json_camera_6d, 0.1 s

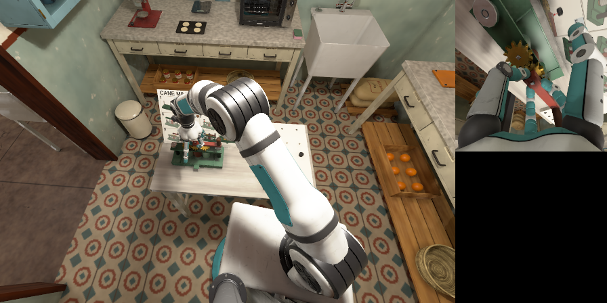R -159 -40 941, 5 52 85, 100 -1 -5, 27, tips 0 -16 144, 89 -29 145, 15 20 144, -14 17 145, -100 -32 140. Base. Camera 926, 0 -50 -87
{"arm": {"position": [-0.159, -0.040, 0.941], "rotation": [0.016, -0.855, 0.518, 0.999, -0.012, -0.051], "gripper": 0.027, "thumb": [0.000, -0.016, 0.144], "index": [0.089, -0.029, 0.145], "middle": [0.015, 0.020, 0.144], "ring": [-0.014, 0.017, 0.145], "little": [-0.100, -0.032, 0.140]}, "base": [0.000, 0.000, 0.000]}

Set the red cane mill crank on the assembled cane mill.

{"arm": {"position": [-0.159, -0.039, 0.942], "rotation": [0.016, -0.859, 0.512, 0.999, -0.004, -0.037], "gripper": 0.012, "thumb": [-0.001, -0.011, 0.142], "index": [0.089, -0.029, 0.145], "middle": [-0.009, 0.010, 0.131], "ring": [0.012, 0.008, 0.130], "little": [-0.100, -0.032, 0.140]}, "base": [0.000, 0.000, 0.000]}
